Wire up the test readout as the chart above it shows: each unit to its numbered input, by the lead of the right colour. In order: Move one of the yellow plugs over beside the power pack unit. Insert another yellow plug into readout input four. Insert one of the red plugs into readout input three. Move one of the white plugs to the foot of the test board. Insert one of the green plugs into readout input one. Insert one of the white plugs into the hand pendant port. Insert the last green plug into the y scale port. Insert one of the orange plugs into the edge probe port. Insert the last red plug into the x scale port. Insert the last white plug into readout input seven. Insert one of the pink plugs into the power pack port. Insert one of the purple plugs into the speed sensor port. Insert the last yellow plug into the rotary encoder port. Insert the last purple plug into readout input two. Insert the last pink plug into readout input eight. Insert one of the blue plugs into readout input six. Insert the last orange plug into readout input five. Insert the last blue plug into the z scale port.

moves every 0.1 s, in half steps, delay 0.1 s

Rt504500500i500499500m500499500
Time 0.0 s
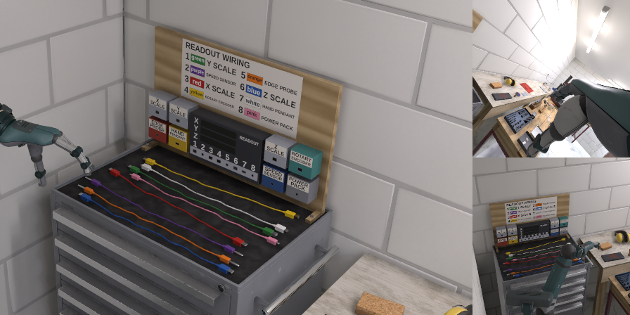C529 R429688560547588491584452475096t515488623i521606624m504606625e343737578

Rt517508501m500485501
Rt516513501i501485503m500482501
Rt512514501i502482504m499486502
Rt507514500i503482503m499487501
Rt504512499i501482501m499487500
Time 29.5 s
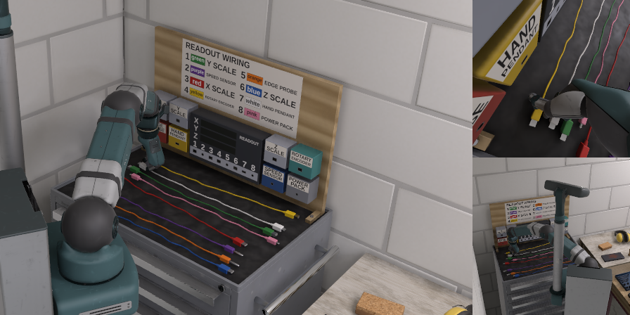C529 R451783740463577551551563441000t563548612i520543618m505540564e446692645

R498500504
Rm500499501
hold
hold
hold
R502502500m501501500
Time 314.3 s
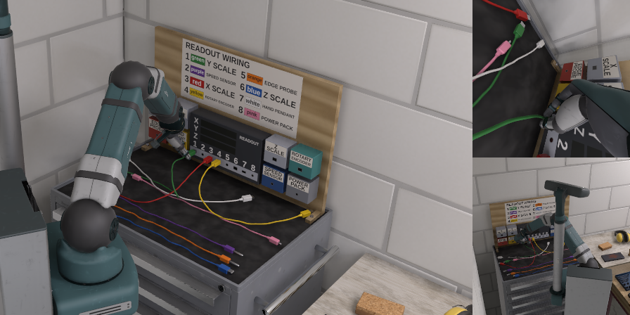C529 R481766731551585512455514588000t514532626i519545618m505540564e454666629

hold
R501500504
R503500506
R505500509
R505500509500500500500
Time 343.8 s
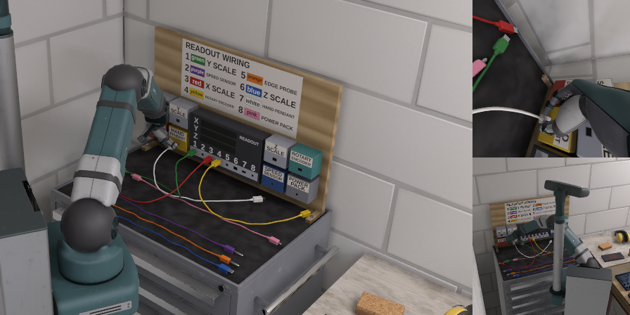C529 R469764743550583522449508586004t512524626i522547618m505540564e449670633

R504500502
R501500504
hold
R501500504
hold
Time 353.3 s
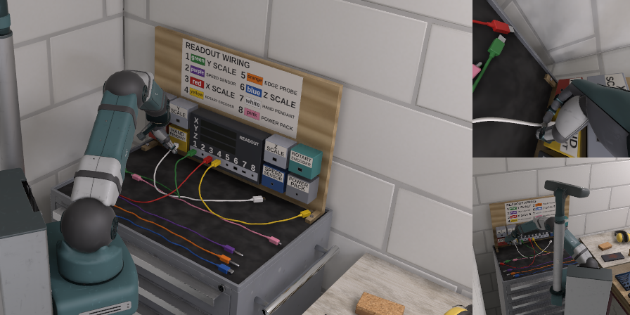C529 R468768744547587514453511587006t512514625i520531607m505540564e450676637

Ri500502502
hold
Rt501504500
R498500502
R496500500t500504500
R494502499
R494500497
R495500495
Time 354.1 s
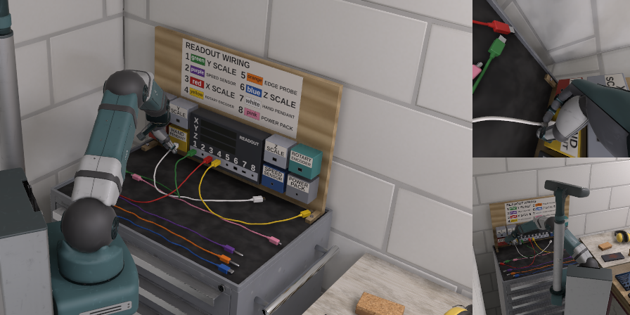C529 R468768744546587514453511587005t511516625i520533609m505540564e450675636

R495500495500500500500t501503500
Rt501503500
hold
R498500500t500503500
Rt500503500
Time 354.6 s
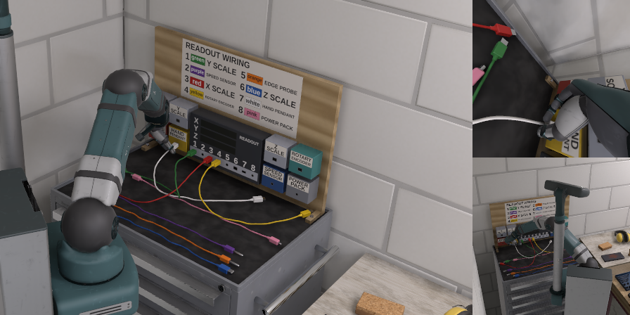C529 R467768743546587514452511587004t512517625i520533609m505540564e449674636

Rt500504500
hold
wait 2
R498500500
hold
hold
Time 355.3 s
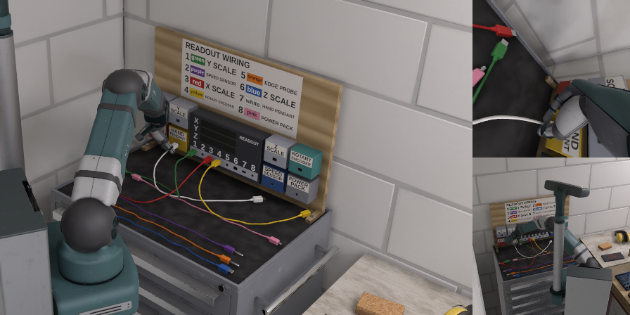C529 R467768743546588514452511587002t512519625i520533609m505540564e449674636

hold
Rt499490500i500507505
Rt499486499
Rt499487499i500507505
Rt500494499i500504503
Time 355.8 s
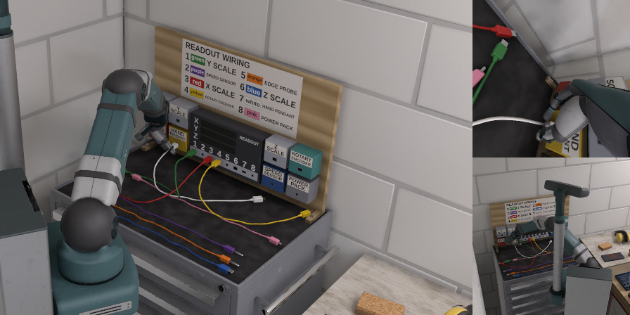C529 R467768743546588514452511587019t510506624i520540615m505540564e449674636

Rt501501500
Rt502504500i500502502
Rt502504500
Rt501504500i500501502
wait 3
R500498498t500501500
R500496496
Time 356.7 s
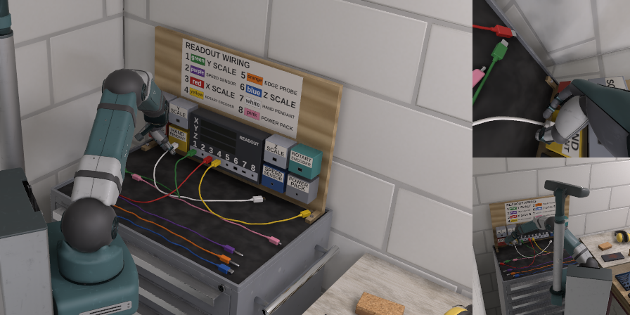C529 R467768743546588514452511587015t513512624i520543618m505540564e449674636

R503496494
R503496494
R502496496
R504498497
R507498495
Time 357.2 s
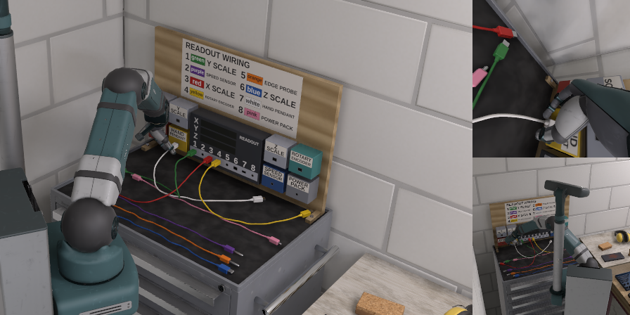C529 R467767742547587514453511587014t513512624i520543618m505540564e449673635

R507498495
R504500497
Ri501500499
hold
hold
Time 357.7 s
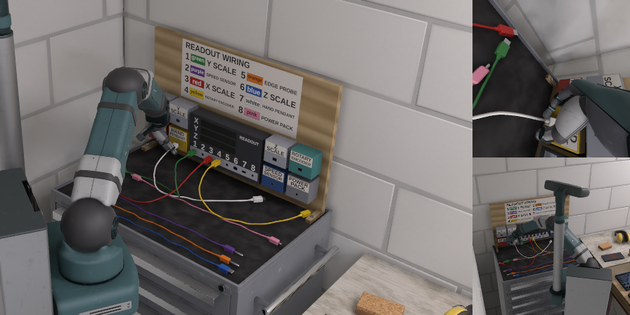C529 R468767742547587514453511587014t513512624i521543617m505540564e450673635

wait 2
Rt501512501i499498499
hold
Rt501512501
Rt502513499
Rt502512499
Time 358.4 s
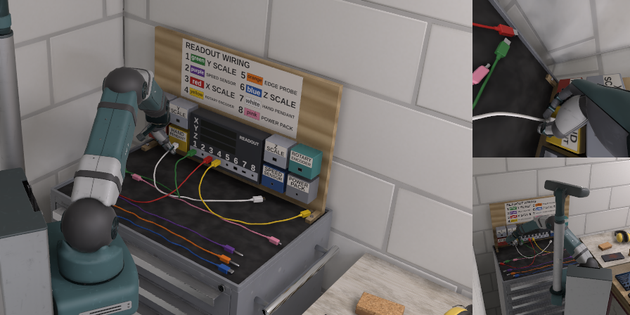C529 R468767742547587514453511587000t514526625i520542616m505540564e450673635

Rt502514498i500500499
Rt502516497i500498498
Rt502517496i500496497
Rt503519495i500493495
Rt503521494i500491494
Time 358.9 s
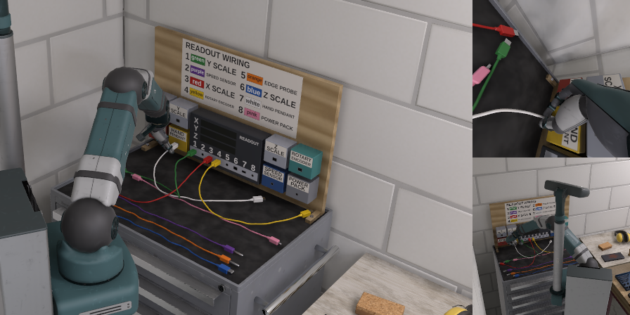C529 R468767741547587514453511587000t515532625i520545617m505540564e450672635

Rt503522493
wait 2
R502498502
R503496504
R503494506
R503494506
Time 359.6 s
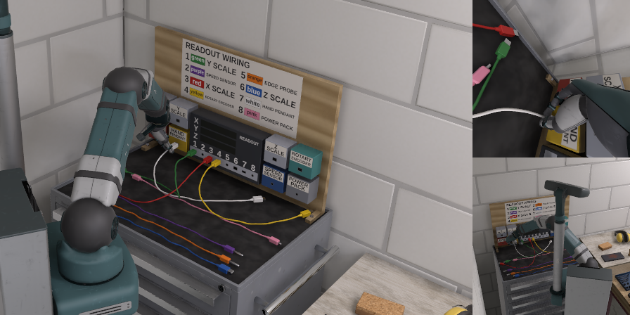C529 R468766741547587514453512587000t515532625i520545617m505540564e450672635

R505494509
R507496511
R509498511
R508498513
R508498513
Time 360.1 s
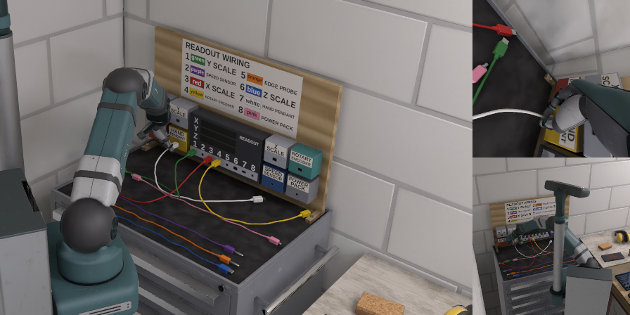C529 R469766742547587513453512587000t516532625i520545617m505540564e450673635

R507498511502500500500
R508498513t499506498i500494498
R510498515t499508497
Rt499511496i499494499
R509500509t499516495i498494498
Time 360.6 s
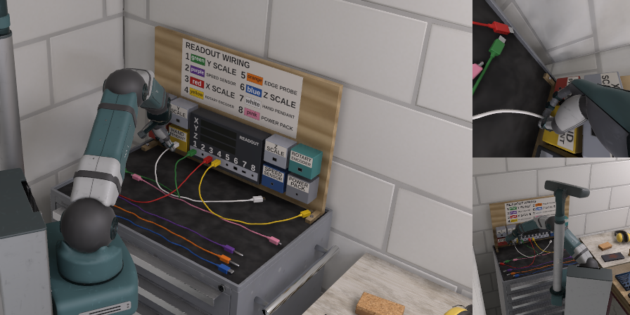C529 R469766743547587513453512588000t516529625i521542617m505540564e450674636

Rt499520494
R513500510t499519495i499496498
hold
hold
R505500507
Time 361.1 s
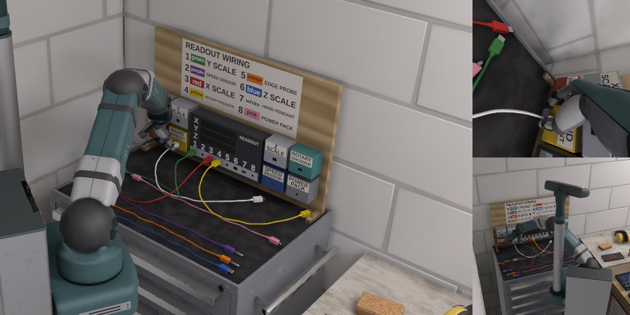C529 R470766743547587513453512588000t516530625i523543618m505540564e450674636

R503500504
R502502502
R502502502
R500500500
R498500498
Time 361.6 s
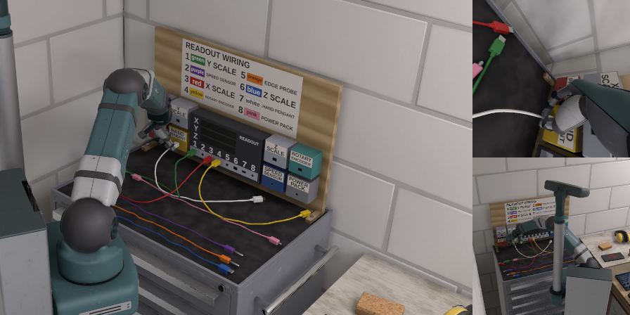C529 R469766743547587514453511588000t515531625i523543618m505540564e450673635

R498500498
R499500496t499509498
Rt501512497
R498500498t502515496
Rt503517496i498496498
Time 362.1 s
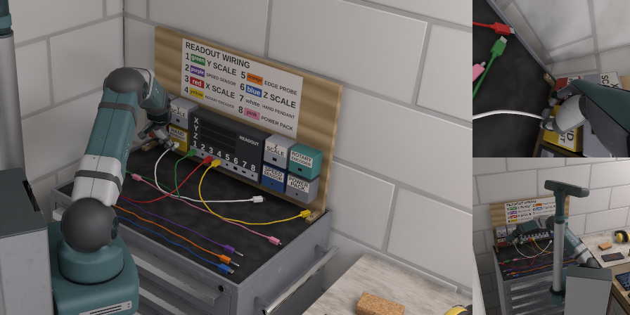C529 R469766742547587514453511588000t513531625i523542618m505540564e450673635

Rt503518496
Rt502501499i499500500
Rt499488500
Rt499485500i499499499
Rt499481500i499499498
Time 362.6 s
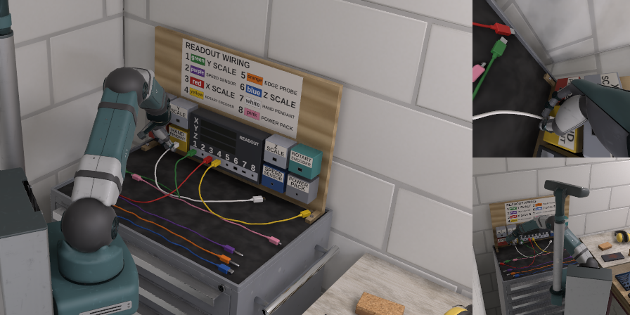C529 R469766742547587514453511588004t513522626i522543618m505540564e450673635

Rt498483499i499499498
Rt497485498
R500500500i499499500
Rt499496499i499500501
Rt500500499i499499501
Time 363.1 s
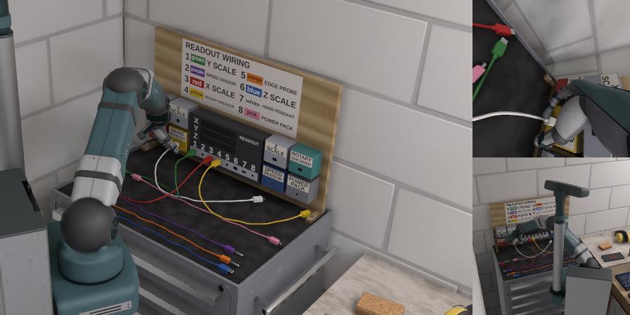C529 R469766742547587514453511588023t510503624i521542617m505540564e450673635

hold
Ri499500501
Ri499501501
Ri500503501
R500498498i501503501
R497482496498496498500i501503500
R489468491495492495500i501502500
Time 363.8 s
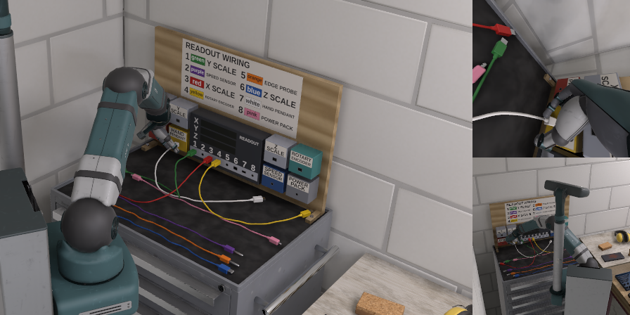C529 R468764742547587514451512587024t511504623i520545618m505540564e450672634

R476466481489486493500i500499499
R467474476485480490500t500502501
R464488479481476488500t500503501i500498500
R466498486479474487500t500504501
R465506488479472489500i500499500
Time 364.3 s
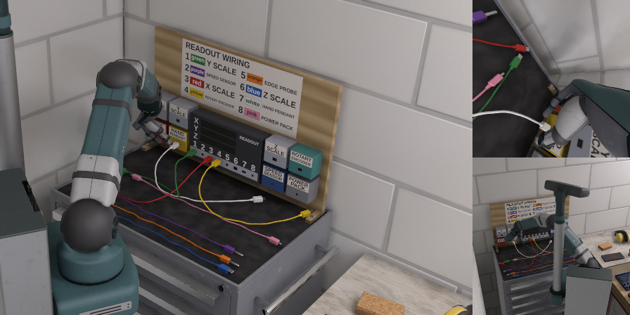C529 R460759737553584512437530571020t511507624i521544618m505540564e446668632

R465506490481472490500
R467504490481472490500
R467502492481472490500
R469502492481472492500
R471502492481472492500
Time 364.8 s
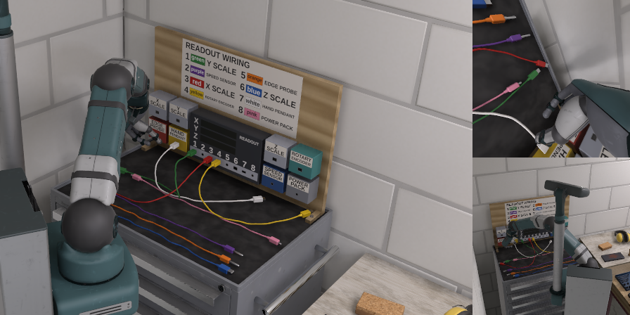C529 R452760734558581512425546548019t511508624i521543618m505540564e442671634

R471502492481470492500
R473504491481470492500
R475504491483470494500
R477504491483470494500
R479504489483470494500
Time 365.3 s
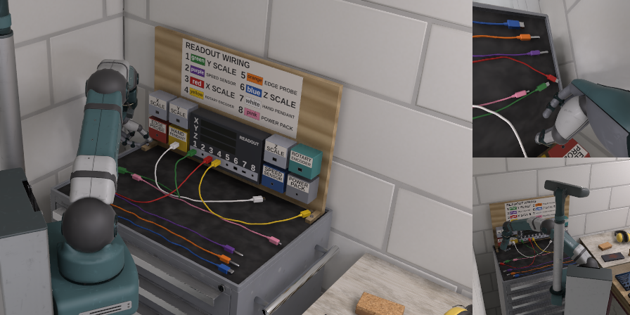C529 R444761732560578516420558514019t511508624i521543618m505540564e438676638

R479504489483470494500
R481506490482468496500t501501500
R483506492484468496500
R485510492484468496500
R485512492484468498500
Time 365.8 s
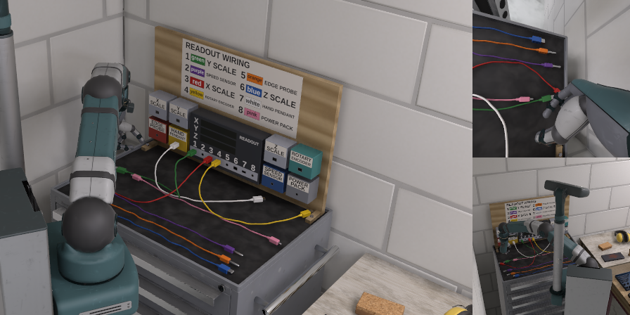C529 R440763730558579522423561484018t511509624i521543618m505540564e436682641

R485516490484470498500
R487516492484470498500
R489518493484468500500
R489520493484468500500
R489522491482468502500
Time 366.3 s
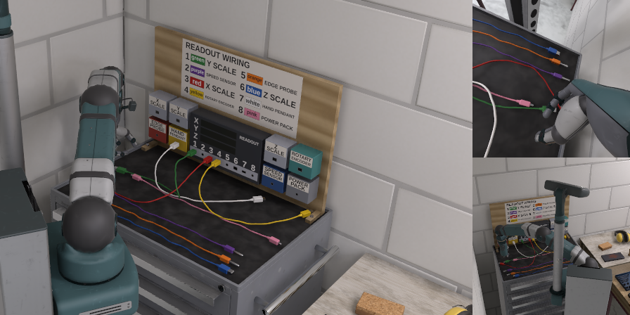C529 R436768728550582526434556450018t511509624i521543618m505540564e433690644

R489524491482470502500
R491528491481472504500
R491532491479472503500
R493532493483478504500
R495526495488484502500
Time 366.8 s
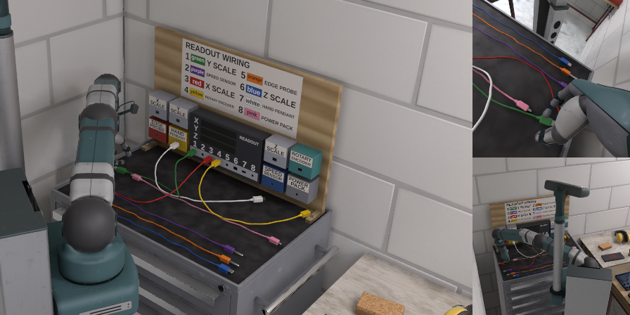C529 R433776726543587524448545428018t511509624i521543618m505540564e432706648

R497514496
R500506498498498500500
hold
R500500500
hold
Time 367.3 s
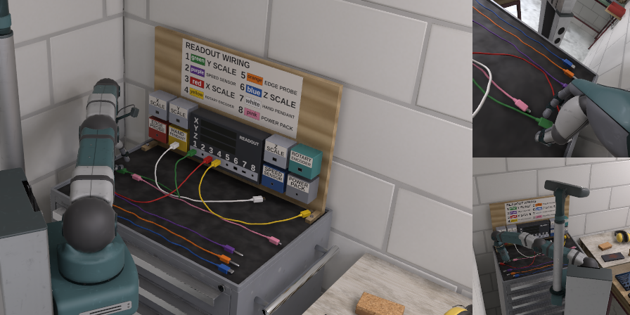C529 R433778725541588522450542425018t511509624i521543618m505540564e432711649

hold
hold
R500504500
R498510500
R496512500
R496510500
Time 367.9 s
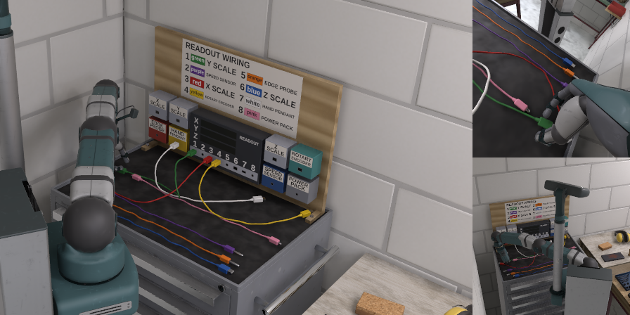C529 R432780725541588522450543425018t511509624i521543618m505540564e431712649

R498510500
R500512498
R502512498
R502510500
hold
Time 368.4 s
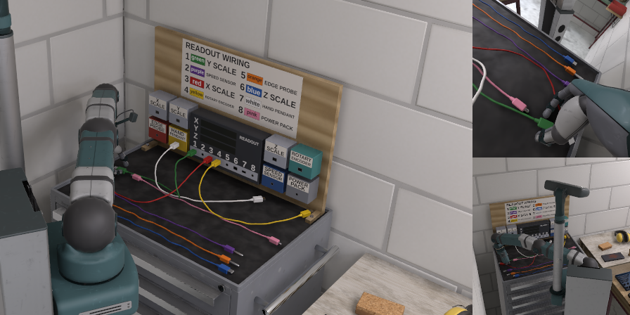C529 R432782725541588522450543425018t511509624i521543618m505540564e431714649

R500502500
hold
hold
Rt502514500
Rt501513501
Rt501512500
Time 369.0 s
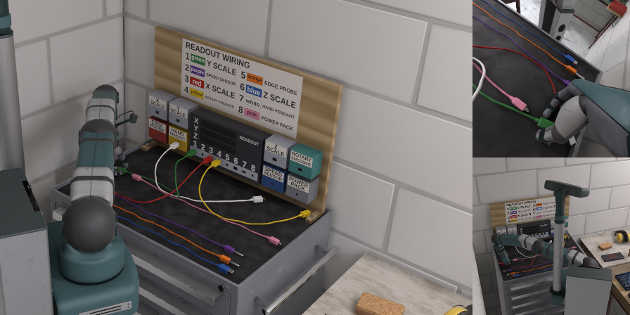C529 R432783725541588522450543425010t512517625i521543618m505540564e431714649

Rt501512500
Rt502514499
Rt503515498i499497498
Rt503517497i499495497
Rt503517497i499493496
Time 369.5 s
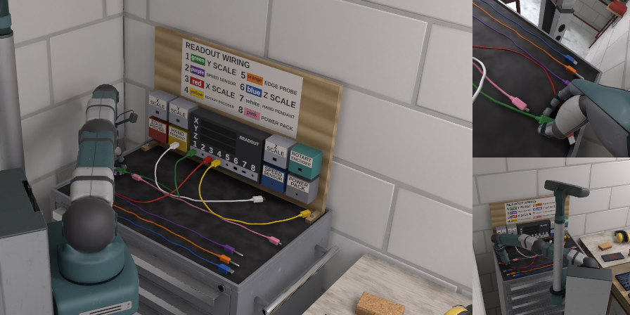C529 R432782725541588523450543425006t512522625i520546619m505540564e431714649

Rt504518497i500492495
hold
hold
R500490500504502500500
R502476498508506499500
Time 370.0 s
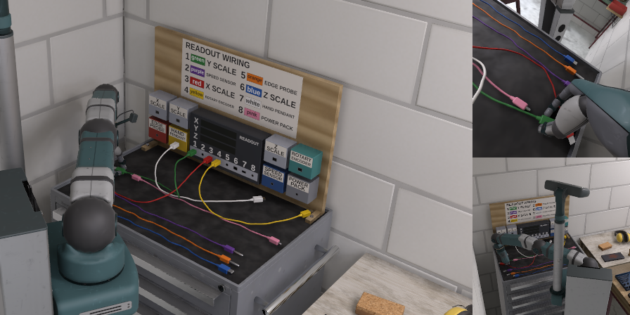C529 R432782725541588523450544425006t513523625i518547619m505540564e431711649

R502468498514512498500
R504470497522520499500
R504476497524524499500
R504482499524528499500
R503488504522530501500
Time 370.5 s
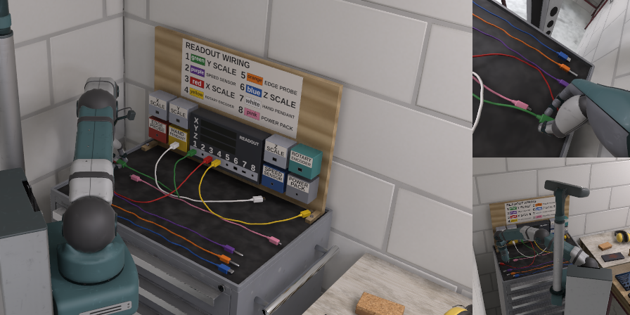C529 R433775725548582531438557446005t513524625i518548620m505540564e432688643

R505492505522530501500
R505494505520530502500
R505492505520530502500
R505494507520530504500
R505496507520530504500
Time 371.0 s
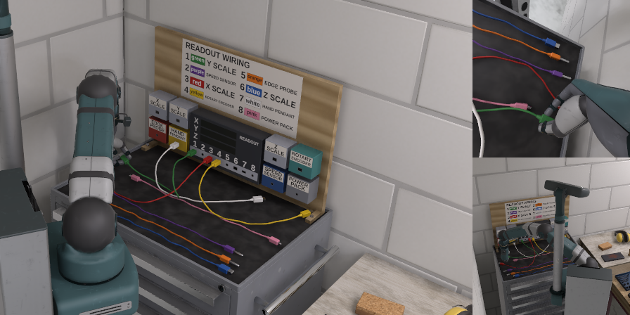C529 R435773727555577531425562477005t513524625i518548620m505540564e433679639

R505496507521528507500
R505496507521528507500
R505496507521528509500
R507496507523528509500
R507498505523526509500
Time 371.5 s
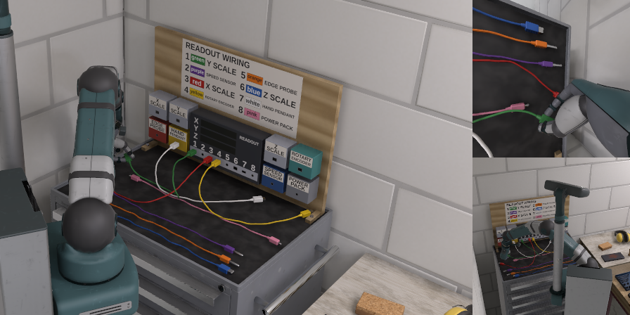C529 R437772729558575531419558511005t513524625i518548620m505540564e435673635

R507498507523526511500
R509500507523526511500
R509500509525524513500
R509500507525524513500
R511498507525522513500
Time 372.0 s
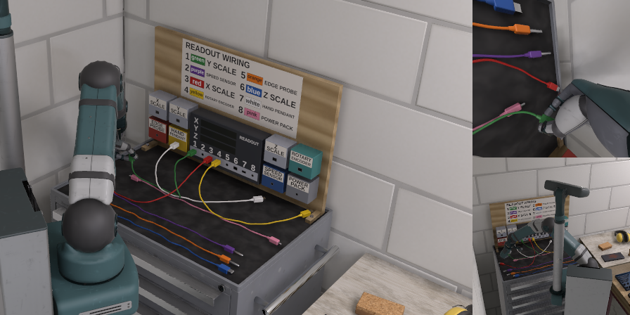C529 R439772731557575533420543542005t513524625i518548620m505540564e437668632

R511500507524522515500
R511502507524522515500
R513502508526520515500
R513502506526520515500
R510502503521516513500
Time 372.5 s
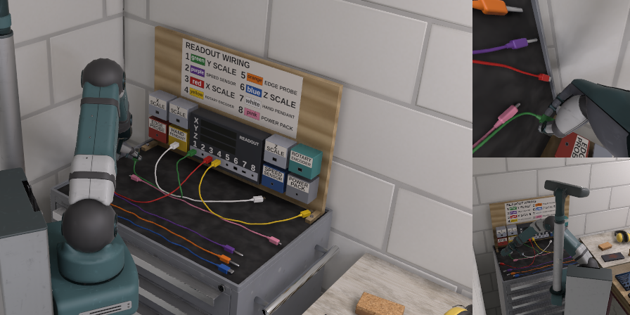C529 R443772734553575540427516567005t513524625i518548620m505540564e438666631

R506502503515510510500
R504502502507506505500
hold
hold
hold
hold
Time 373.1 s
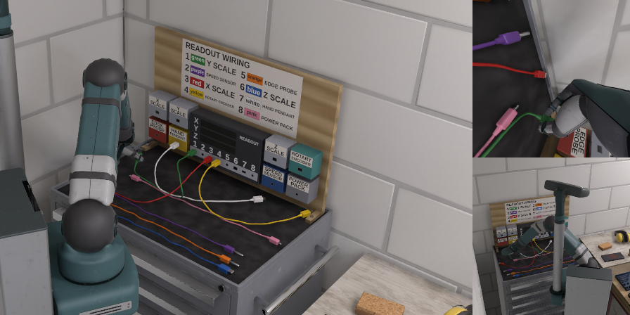C529 R443773734552574542429511570005t513524625i518548620m505540564e439667631

hold
hold
hold
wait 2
R502502500502502500500t502506499i501498499
R504506502502502502500t502507499
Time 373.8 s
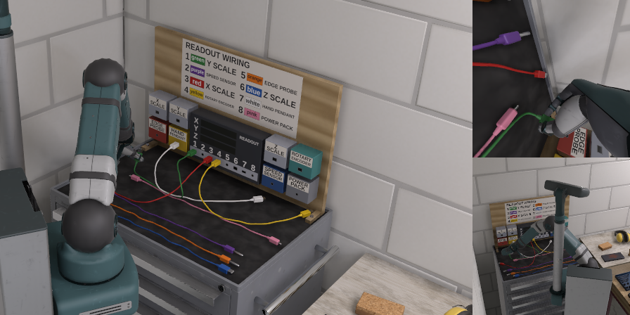C529 R443773734552574542429510570005t513524625i518548620m505540564e439667631

R505508505501504504500i500498499
R505510507503506504500
R507510507503506504500
R507510507501504504500t503507499
R507510509501504504500
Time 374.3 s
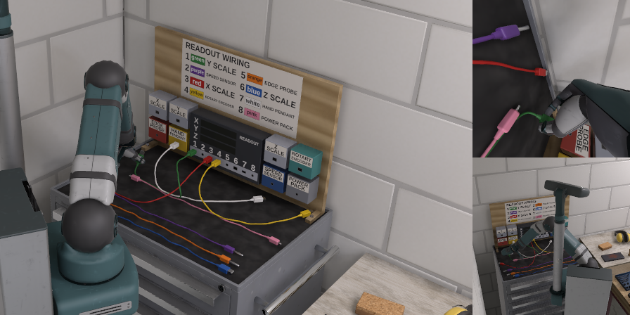C529 R445775736551575541432506573006t513524625i518550620m505540564e440669633

R507510509504504502500
R507512507
R505512507502502502500
R505510509502502502500
R507510507502502500500
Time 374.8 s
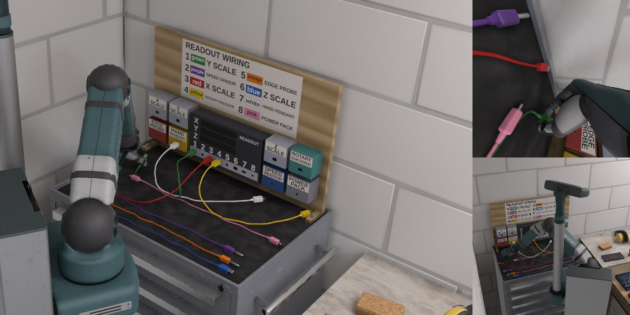C529 R446778738551576541434503575005t515525625i518550620m505540564e441672635

R507510505502502500500
R507508507
R507506507
R505506505
hold
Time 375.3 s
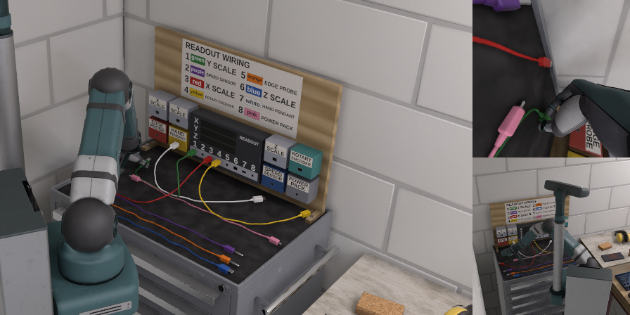C529 R448780740551575541435503576004t515526625i518550620m505540564e441675637

hold
hold
hold
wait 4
Rt502514498i502490494
hold
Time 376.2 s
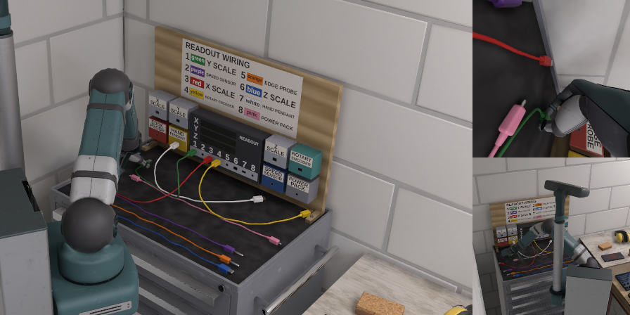C529 R448781740551575541435503576004t515526625i518550620m505540564e441675637

Rt502515497
Rt502518496
Rt502520495
Rt503522493
hold
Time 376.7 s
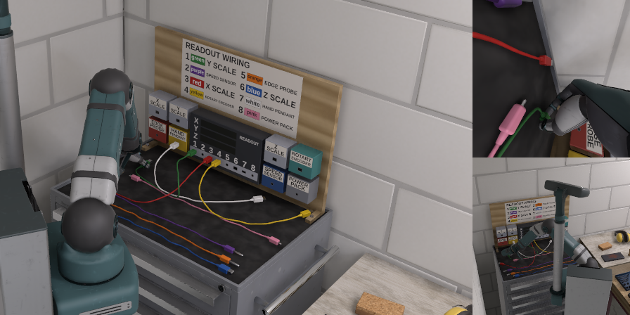C529 R448781740551575541435503576002t514528626i517551620m505540564e441675637

hold
hold
hold
hold
R500488500
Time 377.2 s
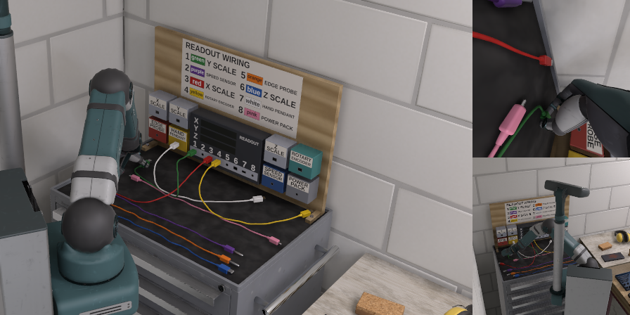C529 R448781740551575541435503576001t515530625i517553621m505540564e441675637

R502474500
R504460502498498498500
R506448503
R510444503498498498500
R514446502496500498500
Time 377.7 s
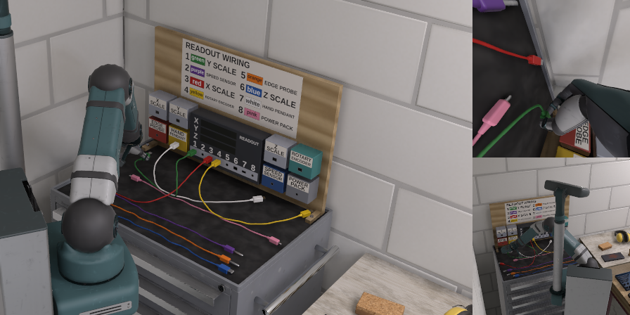C529 R449770741552575541434505575001t516531625i517553621m505540564e442669633

R518448498496500498500
R520448498496502498500
R522448499496502498500
R527450497496502498500
R531454496496502498500
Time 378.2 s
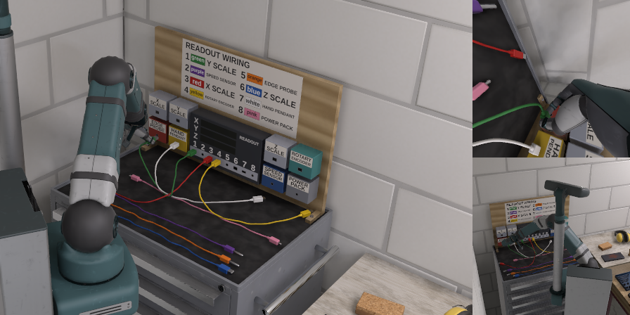C529 R454757740554575538435509575001t516531625i517553621m505540564e443663627

R535456496499502496500
R539462497499502496500
R540466499499504496500
R535478506
R527488509500504498500
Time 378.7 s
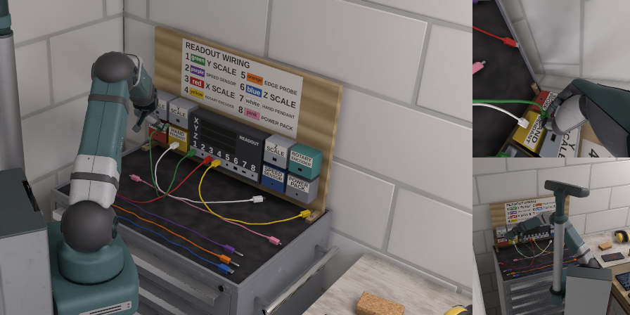C529 R464746740557574535437512577001t516531625i517553621m505540564e446660624

R515496506
R508498503
hold
hold
hold
